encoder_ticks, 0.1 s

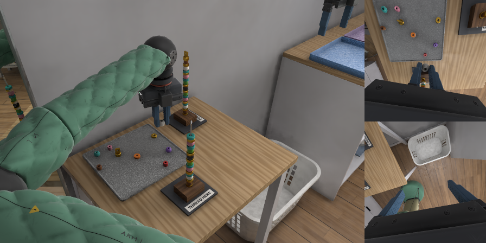R joints -9 123 27 112 -54 91 -146, 594 -441 363, 0 0 -100, 0 -100 0, 110. L joints 106 43 -95 109 103 -92 55, 718 136 173, 0 0 -100, -20 -98 0, 19. Torso joints 479. Base. Camera 106 528 712, 64 -49 -60, -60 -80 1
1943,3443,2360,3328,1428,3081,382,110,3251,2533,973,3293,3215,1004,2672,19,479,0,0,2048

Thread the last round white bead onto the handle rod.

1943,3443,2360,3328,1428,3081,382,110,3281,2542,992,3314,3251,976,2689,16,480,0,0,2048
